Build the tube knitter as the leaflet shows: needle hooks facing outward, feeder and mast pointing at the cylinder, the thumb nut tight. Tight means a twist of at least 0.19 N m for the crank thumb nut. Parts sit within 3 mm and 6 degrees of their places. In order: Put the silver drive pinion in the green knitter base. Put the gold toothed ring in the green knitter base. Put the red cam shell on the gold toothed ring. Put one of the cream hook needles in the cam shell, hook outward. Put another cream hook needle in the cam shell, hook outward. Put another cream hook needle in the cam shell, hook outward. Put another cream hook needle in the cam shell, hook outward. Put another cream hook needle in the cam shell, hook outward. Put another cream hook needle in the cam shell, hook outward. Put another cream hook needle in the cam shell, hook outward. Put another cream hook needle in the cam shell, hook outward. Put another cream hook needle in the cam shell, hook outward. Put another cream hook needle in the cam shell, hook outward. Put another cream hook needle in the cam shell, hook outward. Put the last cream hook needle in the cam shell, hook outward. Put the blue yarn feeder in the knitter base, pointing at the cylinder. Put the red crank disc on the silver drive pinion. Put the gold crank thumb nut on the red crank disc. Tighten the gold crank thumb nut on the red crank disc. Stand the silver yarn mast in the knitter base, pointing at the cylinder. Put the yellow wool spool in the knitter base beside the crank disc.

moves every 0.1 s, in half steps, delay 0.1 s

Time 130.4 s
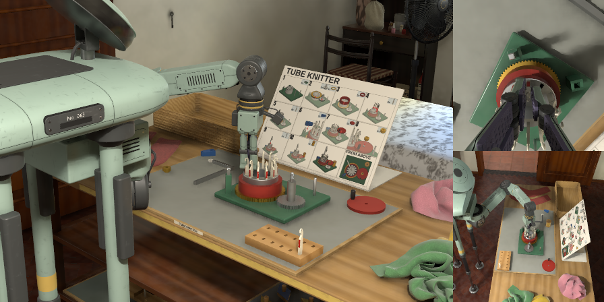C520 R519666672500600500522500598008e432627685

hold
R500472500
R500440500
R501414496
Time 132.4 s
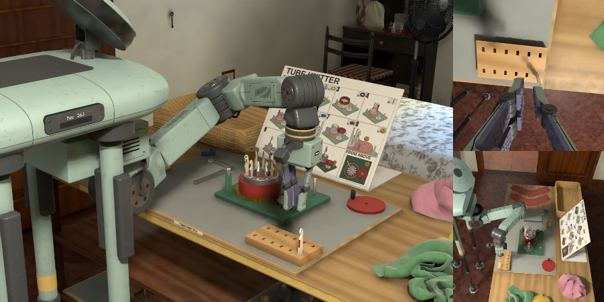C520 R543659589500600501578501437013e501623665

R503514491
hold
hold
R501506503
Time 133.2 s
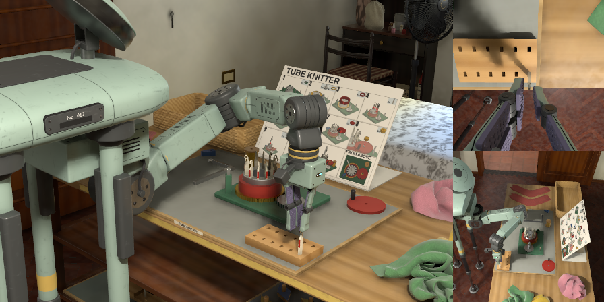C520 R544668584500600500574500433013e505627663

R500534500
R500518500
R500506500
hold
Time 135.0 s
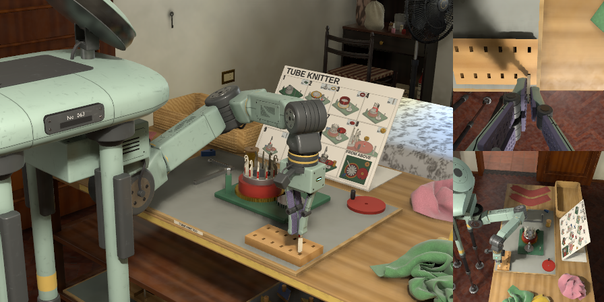C520 R543667585500600500575500434004e504627664

R490416535500432500500
R487426544500414500500
R486436552500404500500
R484440558499404502500e438460515
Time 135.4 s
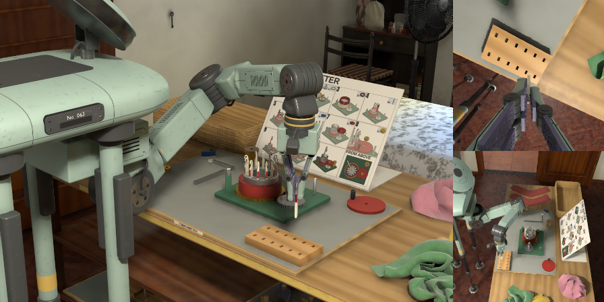C520 R541650593501600499598499483004e495615665

R483446562501406503500e445476517
R483450564501406503500e444478517
R482452566502406501500e445484517
R481456568502406501500e439480513
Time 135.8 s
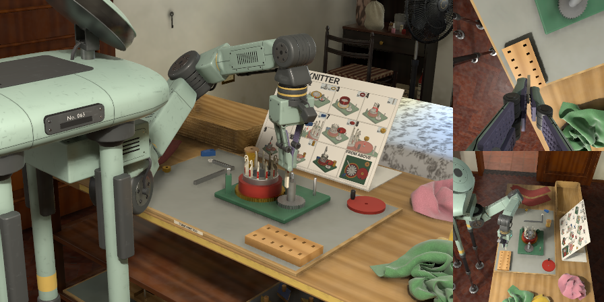C520 R538638606500600499586500550004e482608669

R480458571500404500500e439482513
R479462573500406500500e443486512
R481464574500404500500e437478504
R481468576501404503500e446486505
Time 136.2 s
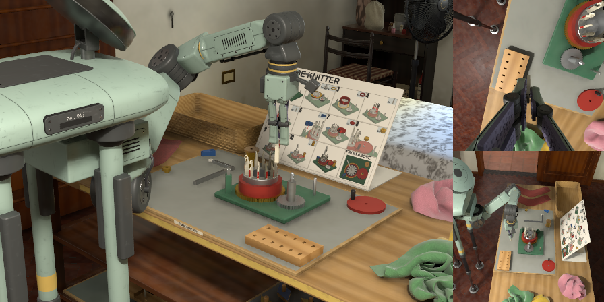C520 R534629621501600499534500594004e469605672

R478470577501404503500e446488503
R480476578500406500500e443484500
R478480577502406501500e446488498
R477482579502406501500e453496501
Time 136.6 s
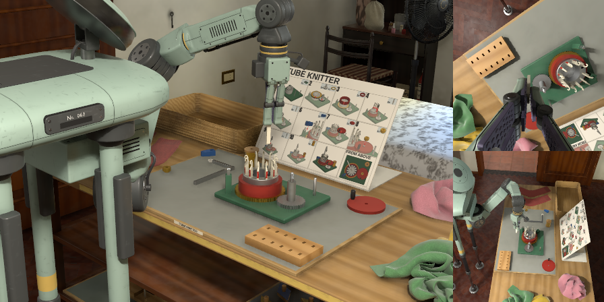C520 R529623638500600499463501593004e457601673

R479490580502406501500e458498500
R479496581500404500500e458500500
R477506581500404500500e458500500
R477514579500406500500e458502500
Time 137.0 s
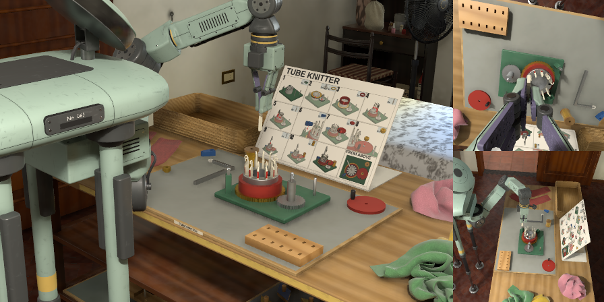C520 R525621655500600499412501547004e447601673

R481526576502406501500e460502499
R482540572502406501500e463508502
R484554560500406500500e468524512
R486566548500408500500e473536523
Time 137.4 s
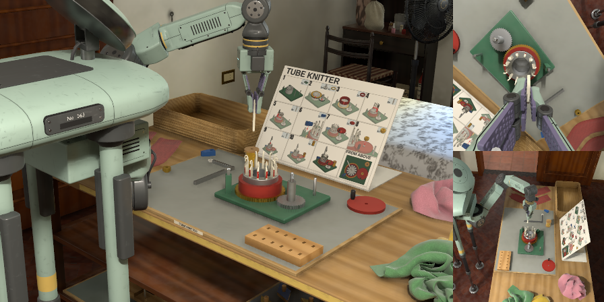C520 R520628671500600500402500479004e438602673

R490582537500412500500e475542523
R494592523500428500500e473532516
R495594513500456500500e475530512
R498582506
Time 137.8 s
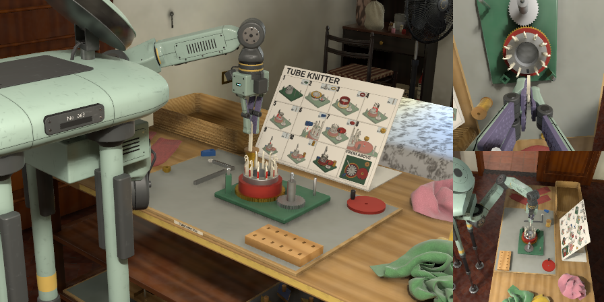C520 R518646678500600500430500429004e432610678

R499552502
hold
R501500498
hold
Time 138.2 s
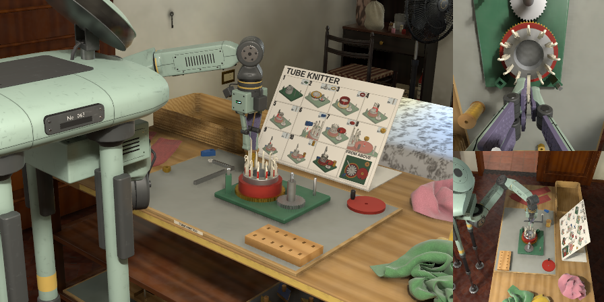C520 R518655678500600500432500427004e430614679

hold
R500504500502500501500
R498508499504500501500
R500510500
R500510500
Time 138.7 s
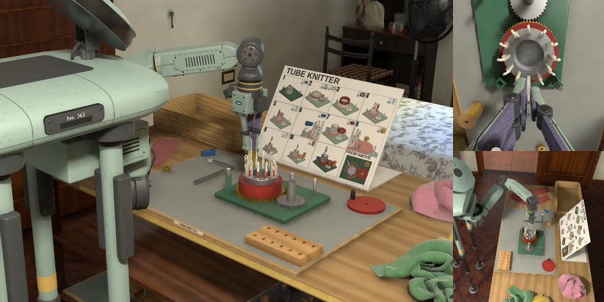C520 R518656678500600501432501427004e430613679

R500510500
R500508500
R500504500
hold
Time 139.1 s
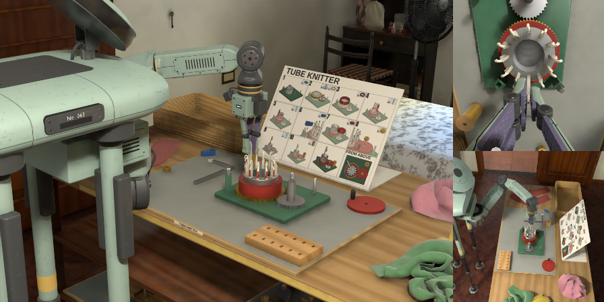C520 R518658678500600501432501427004e430614680

hold
R500512500
R500526500
R500532500
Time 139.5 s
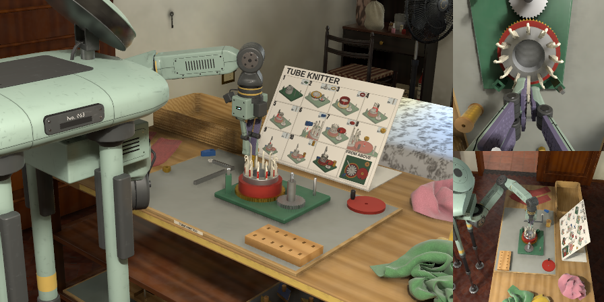C520 R518660678500600501432501427004e430614680

R500530500
R500520500
R500514500500500500514
R500508500500498500503
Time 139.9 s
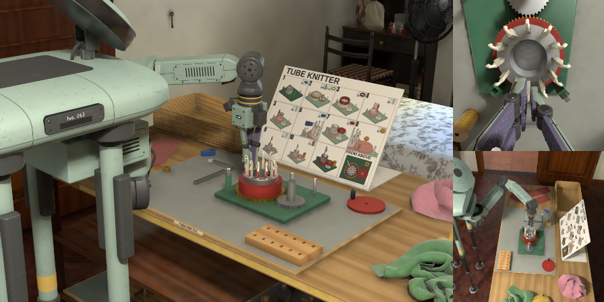C520 R518665678500600502432501427004e429616681

hold
hold
hold
hold
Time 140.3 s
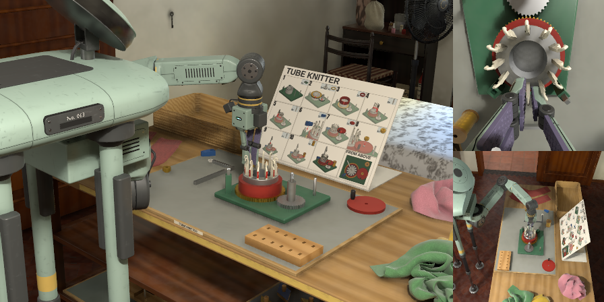C520 R518666678500600502432501427008e429617681

R499502504499500502500
R499488504
R499462504
R499434504
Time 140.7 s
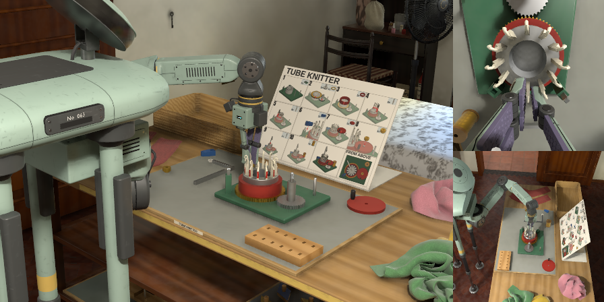C520 R518664678499600501432500427008e429616681

R499416502e508472488
R492432525500516500524
R476462570500546500500
R464496606498570499500
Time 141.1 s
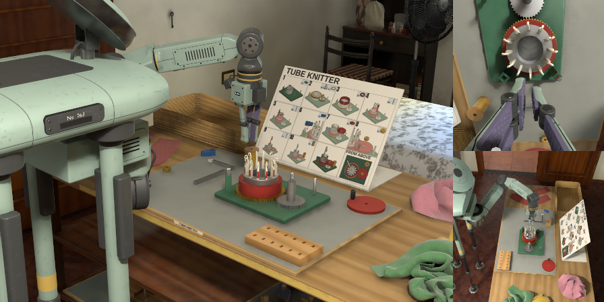C520 R517649682499600502426501433011e430612679

R460516617498584499500
R459528613500590500500e485542514
R459534613502590501500e485528507
R459540615502592501500e490518505
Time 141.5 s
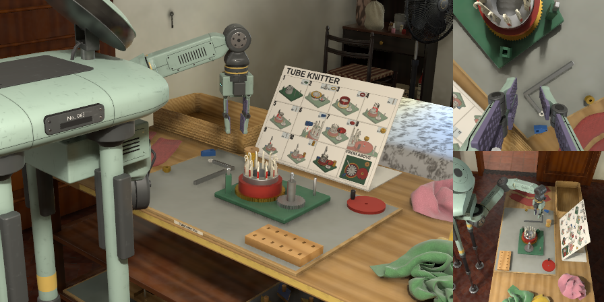C520 R509653706500600500401500488032e427622683

R459542615502592501500e496516505
R459546613502592501500e503528510
R462550612502592501500e509526510
R465558604502590501500e516518510
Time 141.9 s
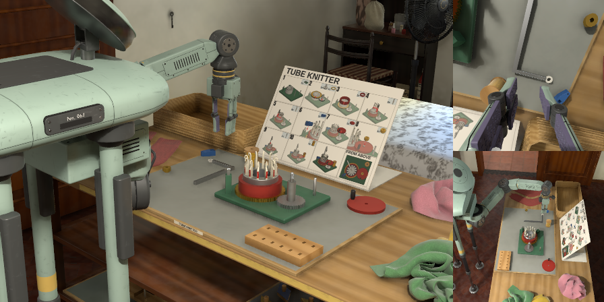C520 R500662730500600499415501552032e427627684

R463564603502592501500e520528511
R470568587503576499500
R478570564503550499500
R488554536504524501500
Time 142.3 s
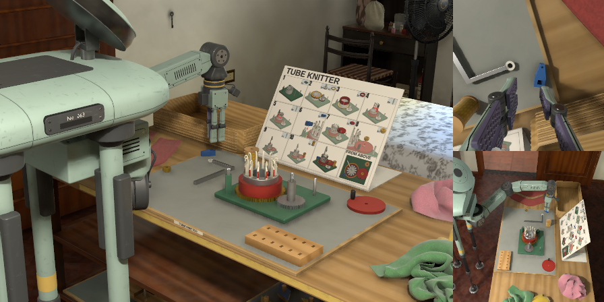C520 R494675750501600499458502591032e431633687

R495528515504510501500
hold
hold
R497506501
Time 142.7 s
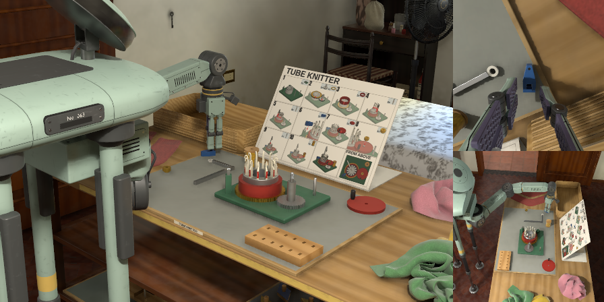C520 R493680753500600500464500593032e432636688

R497514501
R498524499
R500530500
R500526500
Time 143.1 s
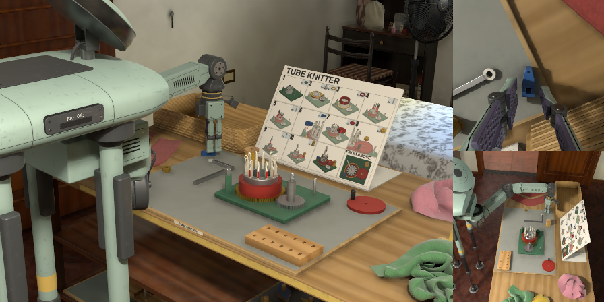C520 R492684753500600500464500593032e431638688

R500518500
R500508500
hold
R500500500500502500468
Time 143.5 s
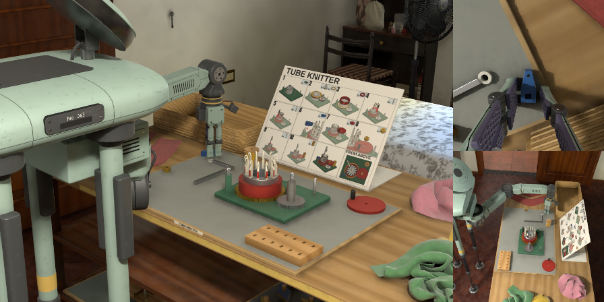C520 R492687753500600500464500593032e430640688

hold
hold
hold
hold
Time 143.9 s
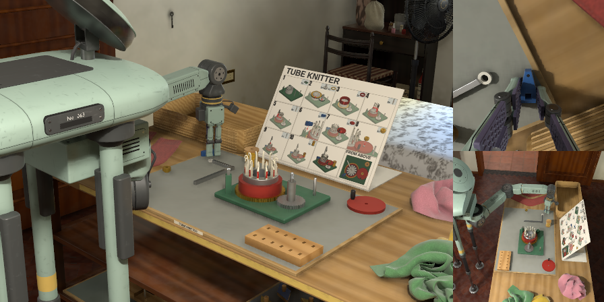C520 R492687753500600500465500594020e430640688

hold
hold
hold
hold
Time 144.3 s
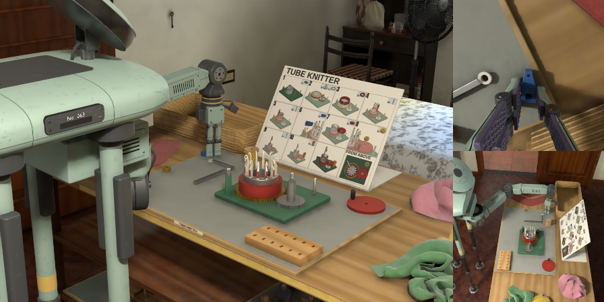C520 R492687753500600500465500594020e430640688

hold
R501468496500502500500
R502438488500510500500
R506430470500540500500
R507444454500572500500
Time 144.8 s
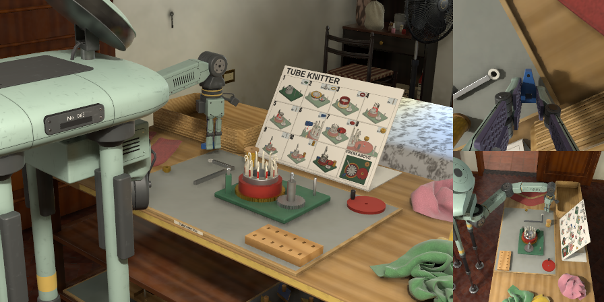C520 R493679751500600501471500596020e431636688

R509454442500588500500
R509460436497590501500e475474487
R511466430497592501500e475468485
R512470428497592501500e475476485
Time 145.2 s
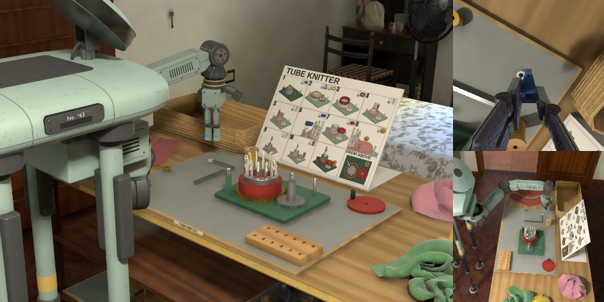C520 R495669738500600501534499594020e425631685

R512474428498590499500
R512476428498590499500
R512478428497590501500e481482487
R513480426497590501500e484476486
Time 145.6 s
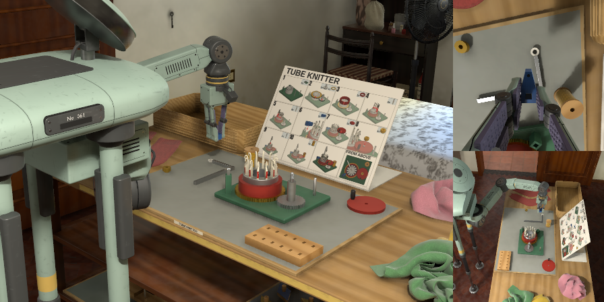C520 R497664723500600501585499552020e420628683

R513482426498590499500e484488490
R513484424498592499500e490506499
R511486424499592502500e492490493
R513488426499590502500e494484492
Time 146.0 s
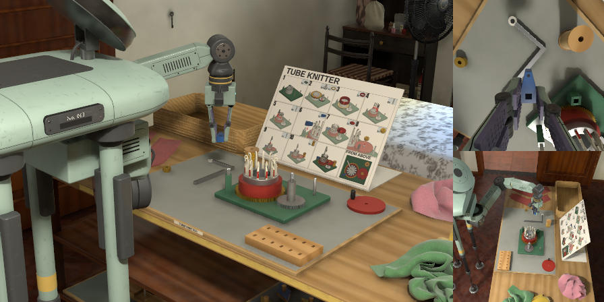C520 R499660707500600501599500488020e417625681

R514488422498590499500e498498499
R513492424498588499500e506516508
R513496424497590501500e504498501
R513500424497592501500e507490498
